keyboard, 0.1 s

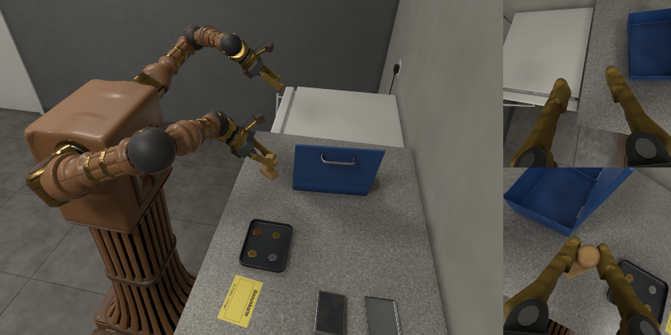R 50 651 843, 75 66 6, 8 0 -100, 20. L 82 547 1157, 74 67 8, 10 1 -100, 50. Camera 814, -1 63 78, 100 1 0

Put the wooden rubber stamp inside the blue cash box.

R> d7 w22 q1 x20
